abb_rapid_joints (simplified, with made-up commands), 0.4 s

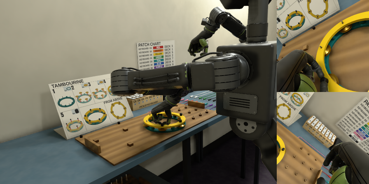R joints 114 57 -68 128 91 -103 70, 368 -200 343, -1 -1 -100, 100 0 -1, 14, tips 17 26 106, 17 68 108, 7 44 74, -10 40 66, -21 39 60. L joints 86 28 -107 127 42 -96 120, 398 86 42, 1 0 -100, -96 -29 -1, 3, tips 18 -34 106, 18 -57 107, 7 -45 63, -10 -43 56, -22 -41 51. Torso joints 396. Base. Camera -251 824 439, 71 -66 -22, -69 -72 -7
T_ROB_R: MoveAbsJ [114.0,56.7,-68.5,128.1,91.0,-103.3,69.7], v10, fine, tool0;
T_ROB_R: g_MoveTo 14.2;
T_ROB_R: Set_thumb [17.2,26.4,106.2];
T_ROB_R: Set_index [17.2,67.7,107.5];
T_ROB_R: Set_middle [6.5,43.5,74.3];
T_ROB_R: Set_ring [-9.9,40.3,65.8];
T_ROB_R: Set_little [-21.1,39.4,59.6];
T_ROB_L: MoveAbsJ [85.6,28.3,-107.2,127.2,42.1,-95.9,119.8], v10, fine, tool0;
T_ROB_L: g_MoveTo 2.7;
T_ROB_L: Set_thumb [17.9,-33.7,106.1];
T_ROB_L: Set_index [18.4,-57.3,107.4];
T_ROB_L: Set_middle [6.5,-45.5,62.6];
T_ROB_L: Set_ring [-9.8,-42.9,56.3];
T_ROB_L: Set_little [-22.2,-41.3,50.7];
Set_torso [396.3];
Set_base [0.0,0.0,0.0];

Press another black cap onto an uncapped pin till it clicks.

T_ROB_R: MoveAbsJ [114.2,56.7,-68.4,128.2,91.2,-103.4,69.8], v10, fine, tool0;
T_ROB_R: g_MoveTo 14.3;
T_ROB_R: Set_thumb [17.0,25.7,106.1];
T_ROB_R: Set_index [17.2,67.6,107.5];
T_ROB_R: Set_middle [6.5,43.6,73.9];
T_ROB_R: Set_ring [-9.9,40.3,65.6];
T_ROB_R: Set_little [-21.2,39.4,58.9];
T_ROB_L: MoveAbsJ [86.1,28.5,-106.3,127.8,43.2,-96.5,119.5], v20, fine, tool0;
T_ROB_L: g_MoveTo 0.0;
T_ROB_L: Set_thumb [19.6,-50.3,97.5];
T_ROB_L: Set_index [22.5,-41.5,98.2];
T_ROB_L: Set_middle [6.5,-44.8,63.3];
T_ROB_L: Set_ring [-9.9,-42.6,56.0];
T_ROB_L: Set_little [-21.9,-41.3,50.6];
Set_base [0.1,-0.2,0.0];
